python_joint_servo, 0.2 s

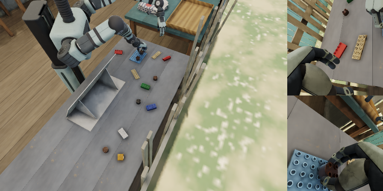R joints 118 -14 45 97 30 15 -9, 473 108 37, 0 -1 -100, 87 50 0, 24, tips 12 20 104, 19 57 105, 5 58 105, -8 37 47. L joints 111 20 8 48 -42 -56 -55, 623 219 128, 0 0 -100, -26 97 0, 50, tips 12 -8 104, 20 -71 105, 6 -70 105, -8 -33 55. Torso joints 629. Base. Camera 433 -855 945, 3 52 -86, 100 -5 1
right.servo_j([2.068, -0.243, 0.791, 1.695, 0.528, 0.256, -0.160])
right.gripper.move(0.024)
right.move_thumb(0.012, 0.020, 0.104)
right.move_index(0.019, 0.057, 0.105)
right.move_middle(0.005, 0.058, 0.105)
right.move_ring(-0.008, 0.037, 0.047)
left.servo_j([1.931, 0.357, 0.143, 0.832, -0.740, -0.974, -0.952])
left.gripper.move(0.050)
left.move_thumb(0.012, -0.008, 0.104)
left.move_index(0.020, -0.071, 0.105)
left.move_middle(0.006, -0.070, 0.105)
left.move_ring(-0.008, -0.033, 0.055)
torso.move(0.629)
base.move(0.000, 0.000, 0.000)

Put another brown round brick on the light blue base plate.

right.servo_j([2.046, -0.245, 0.788, 1.689, 0.530, 0.273, -0.168])
right.gripper.move(0.010)
right.move_thumb(0.014, 0.044, 0.096)
right.move_index(0.018, 0.046, 0.102)
right.move_middle(0.005, 0.045, 0.100)
left.servo_j([1.933, 0.357, 0.141, 0.835, -0.741, -0.972, -0.952])
left.gripper.move(0.049)
left.move_thumb(0.012, -0.009, 0.104)
